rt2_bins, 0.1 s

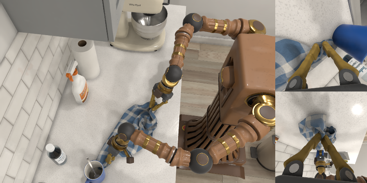R 483 181 80, 32 35 -88, -73 68 0, 3. L 645 439 21, 33 32 -89, 41 80 44, 10. Camera 487 723 1118, 7 -51 -86, -99 -14 0

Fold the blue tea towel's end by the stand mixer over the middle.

0 128 128 128 128 128 128 240 126 125 128 128 128 128 237
